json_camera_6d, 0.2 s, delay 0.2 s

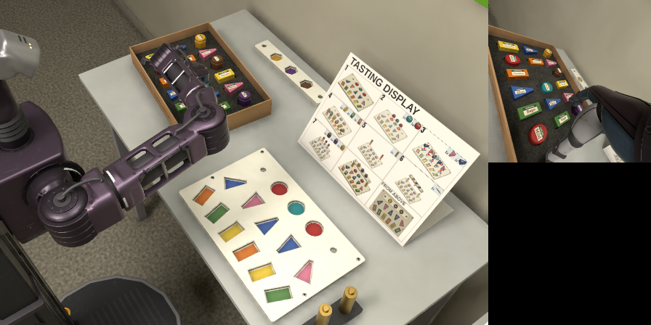R -142 -203 1395, 0 62 78, 53 -66 53, 81, tips 13 -9 104, 20 88 105, 5 88 105, -9 33 56, -18 33 51. Base. Camera 1119, 0 -62 -78
{"arm": {"position": [-0.142, -0.203, 1.395], "rotation": [-0.848, -0.415, 0.329, 0.530, -0.664, 0.527], "gripper": 0.081, "thumb": [0.013, -0.009, 0.104], "index": [0.020, 0.088, 0.105], "middle": [0.005, 0.088, 0.105], "ring": [-0.009, 0.033, 0.056], "little": [-0.018, 0.033, 0.051]}, "base": [0.000, 0.000, 0.000]}

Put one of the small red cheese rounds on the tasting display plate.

{"arm": {"position": [-0.142, -0.161, 1.448], "rotation": [-0.848, -0.415, 0.329, 0.530, -0.665, 0.526], "gripper": 0.057, "thumb": [0.013, 0.012, 0.105], "index": [0.020, 0.073, 0.106], "middle": [0.005, 0.074, 0.105], "ring": [-0.009, 0.034, 0.054], "little": [-0.018, 0.033, 0.049]}, "base": [0.000, 0.000, 0.000]}
